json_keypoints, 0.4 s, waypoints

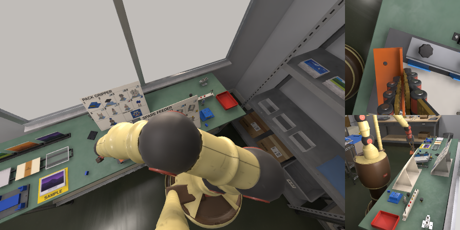R 246 476 158, 17 9 -98, 79 58 19, 3. Base. Camera 38 188 947, 47 -7 -88, -13 -99 0
{"arm": {"points": [226.2, 465.2, 276.2, 237.3, 468.8, 156.2, 255.5, 482.2, 160.5]}, "base": [0.0, 0.0, 0.000]}

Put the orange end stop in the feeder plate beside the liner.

{"arm": {"points": [228.1, 429.9, 261.1, 241.6, 434.1, 141.5, 260.1, 440.8, 145.5]}, "base": [0.1, -0.1, 0.000]}
